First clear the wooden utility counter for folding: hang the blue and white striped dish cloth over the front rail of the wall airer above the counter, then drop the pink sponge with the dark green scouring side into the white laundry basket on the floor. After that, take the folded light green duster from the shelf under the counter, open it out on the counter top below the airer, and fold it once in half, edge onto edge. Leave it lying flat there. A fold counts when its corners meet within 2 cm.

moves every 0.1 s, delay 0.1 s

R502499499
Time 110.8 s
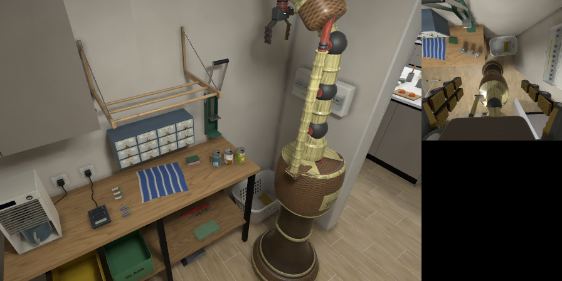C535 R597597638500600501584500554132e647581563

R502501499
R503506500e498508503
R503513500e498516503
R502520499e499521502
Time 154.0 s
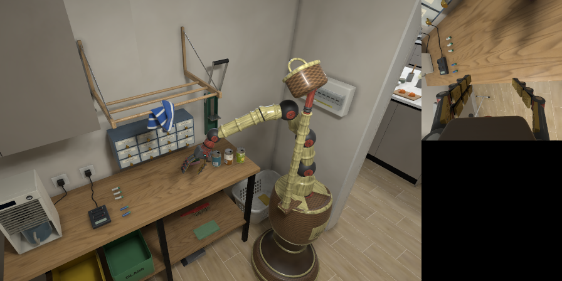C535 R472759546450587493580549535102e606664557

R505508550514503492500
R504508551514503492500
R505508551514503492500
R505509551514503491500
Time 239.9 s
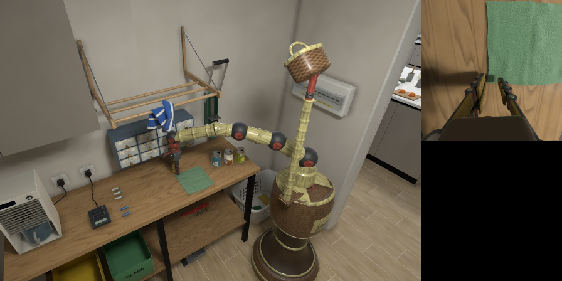C535 R442795584500600500557500418030e546706572

R503503500
R503503500
R503504500
R503504500500501501500
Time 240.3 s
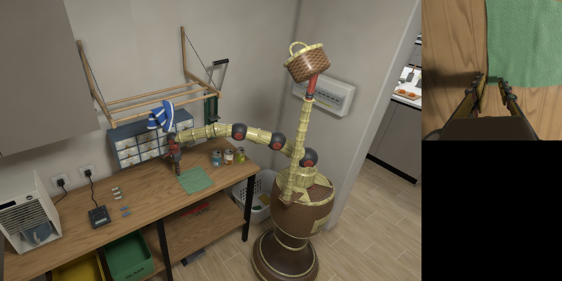C535 R443797584500600500556500417030e546707572

R503504500
R502502500
R502503500
R502504500
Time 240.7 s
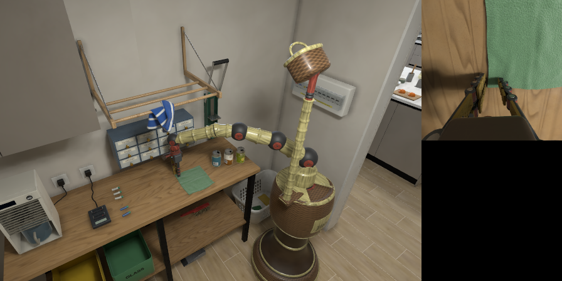C535 R443800584500600500555500417030e546707572

R502504500
R502498499
hold
hold
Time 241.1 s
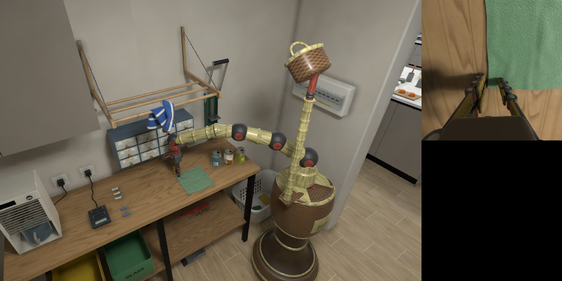C535 R443800584500600499555500417030e546708572

hold
hold
hold
R502500500
R502502500500500500470
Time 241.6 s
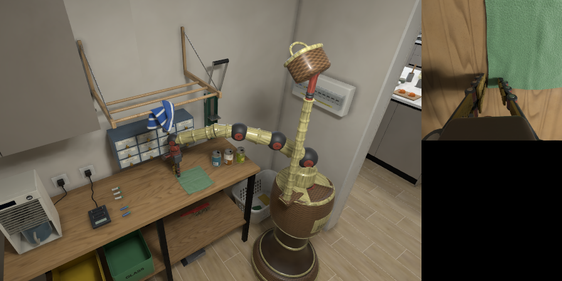C535 R443800584500600500556500417030e546708572

hold
hold
hold
R502502500501500500500
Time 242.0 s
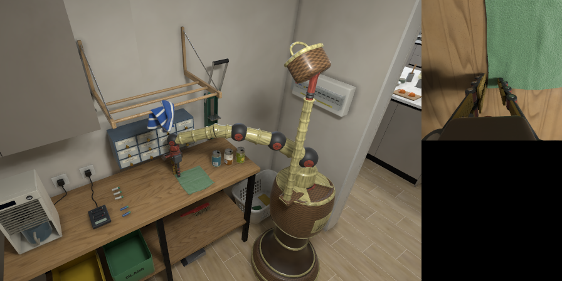C535 R443800584500600499556499417027e545709572

hold
hold
R503500500
hold
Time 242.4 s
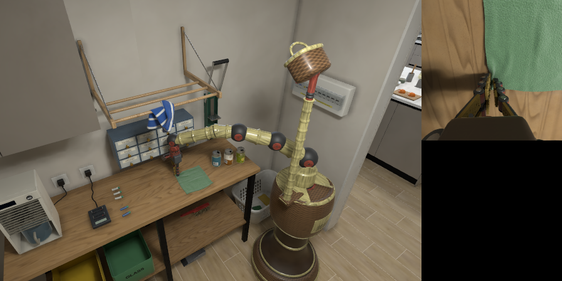C535 R443801584500600500556500417005e545709572

hold
hold
hold
R506490495
R509478489500499500500
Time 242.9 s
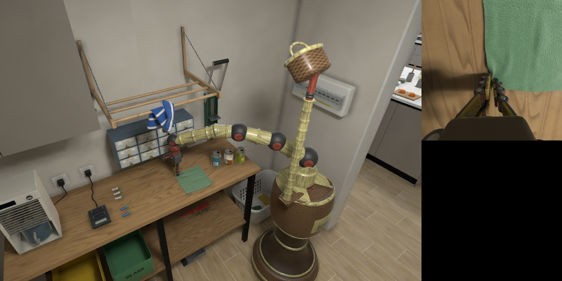C535 R443800584500600500556500417004e545709572

R512468482500498500500
R514465478500497500500
R517469473502495501500
R519476469503493501500
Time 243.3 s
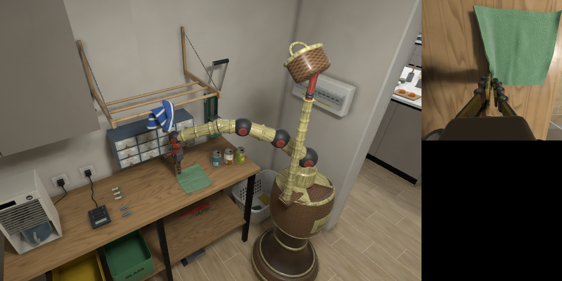C535 R448788576499600500559501419004e550697568

R521484466504491501500
R521490465504491502500
R520498466504492502500
R519504469504492502500
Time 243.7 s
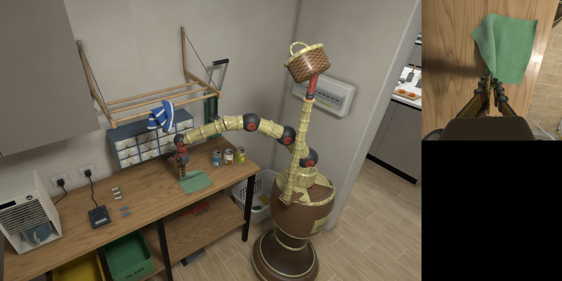C535 R456783561496600506568508427004e559683559

R516512474503493501500
R514517478502495500500
R512520481502496500500
R511521482502497501500
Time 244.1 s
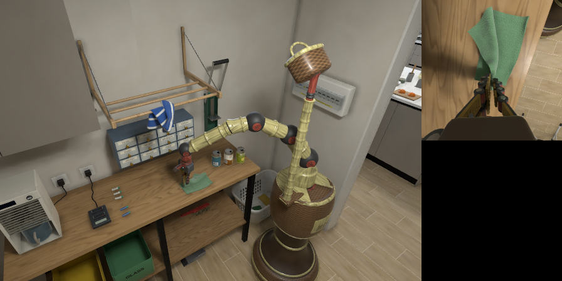C535 R463790550494599510574511434004e564679552

R510518484502497501500
R510515487501497501500
R506508492
hold
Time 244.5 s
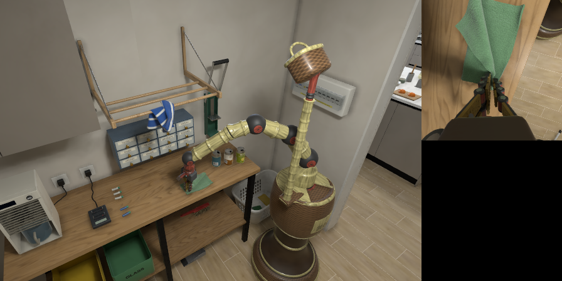C535 R466798544492599512577514437004e564680548

hold
hold
R502498500501500500516
hold
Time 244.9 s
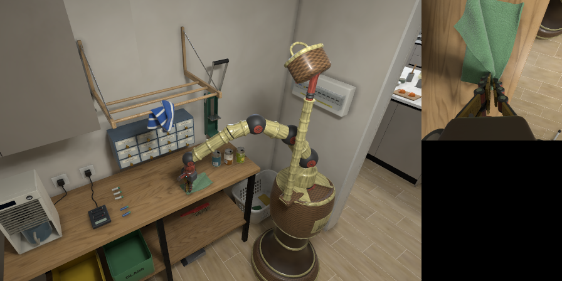C535 R466798544492599512577514437004e564680548

hold
hold
hold
hold
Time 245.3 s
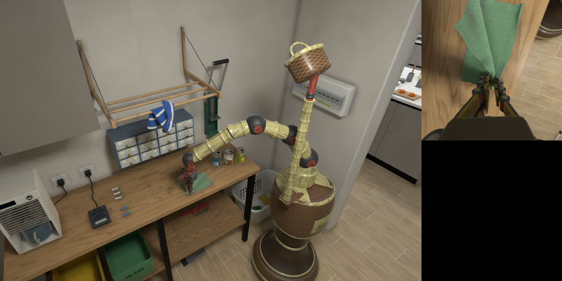C535 R466798544492599513577514438013e564680548

hold
hold
R502496501499500500510
R503487505493500496500
R504477512489499493500
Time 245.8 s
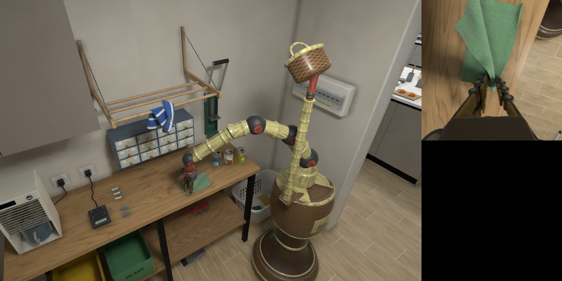C535 R466798544492599512577514437020e564680548

R506475527491496495500
R509480540495493497500
R511487548498493499500
R511495551499493499500
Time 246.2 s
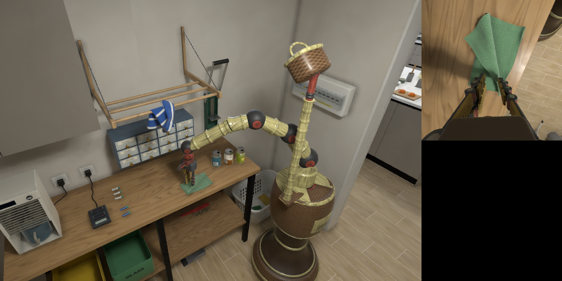C535 R468790555499600501581501441030e565677557

R511502549500493499500
R509506546500494500500
R507508535501496500500
R506509522501498500500
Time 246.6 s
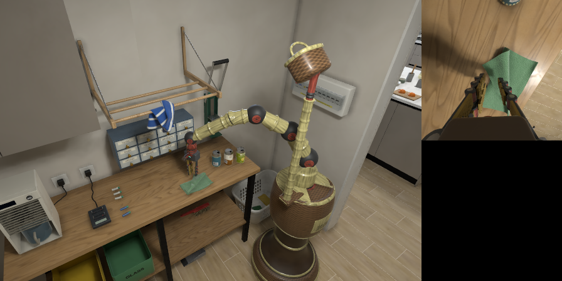C535 R472790577500600499586500450030e567676568

R504506509
hold
hold
hold
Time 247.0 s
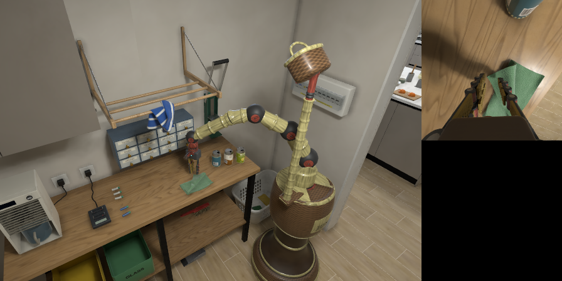C535 R473794583500600500587500451030e567677571

R502498500
R501499500500497500497
R500500499500492500500
R500501498500487500500
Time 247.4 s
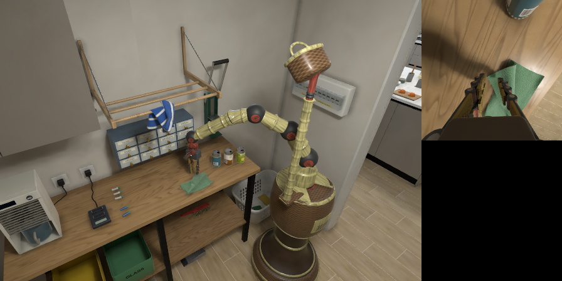C535 R473794583500600500588500453030e567677571

R500501497500485500500
R500502497500484500500
R500502497500483501500
R500501497500485501500
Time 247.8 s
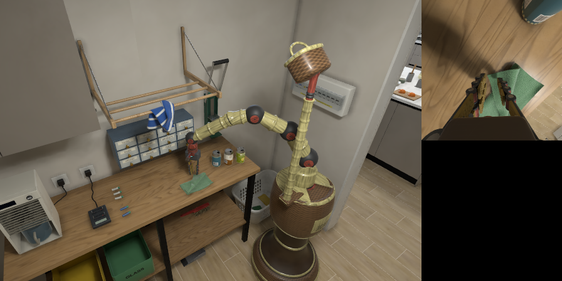C535 R472795582501600500596500473027e565678570

R500500498500487500500
R500500498500491500500
R501499499
hold
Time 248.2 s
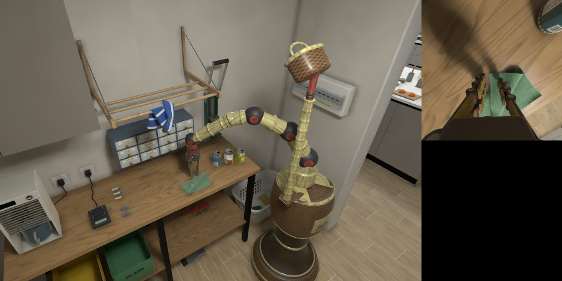C535 R472796581500600500600500492027e565679570

hold
hold
R501499500
R501502500
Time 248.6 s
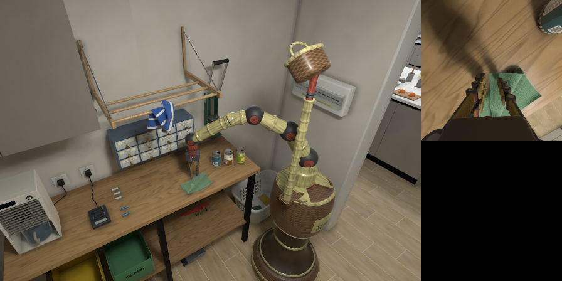C535 R472796581500600500600500492027e565679570

R501503500
R502503499
R502503499
R502504499
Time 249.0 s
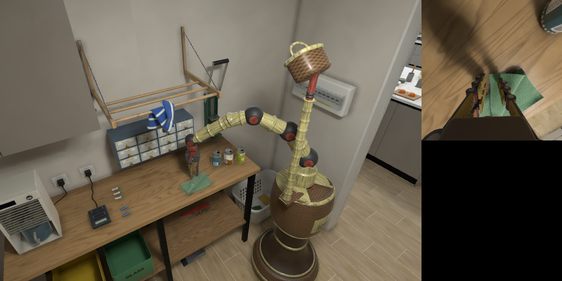C535 R472798581500600500600500492027e564680570

R502504500
R502503500
R502503500
R502498500
